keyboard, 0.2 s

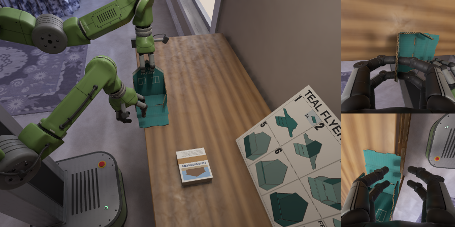R -128 618 498, 24 96 17, -92 28 -26, 40, tips 18 -27 147, 18 29 146, -18 29 147, -18 -28 147. L -86 545 667, 3 99 -15, 15 -16 -98, 0, tips 17 5 128, 18 -9 129, -18 -9 129, -18 6 127. Base. Camera 1406, 1 78 63, 100 -1 0

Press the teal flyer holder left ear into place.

R> d1 r1 w9 q2 x19 thumb 0 2 0 index 0 -6 0 middle 0 -6 0 ring 0 6 0
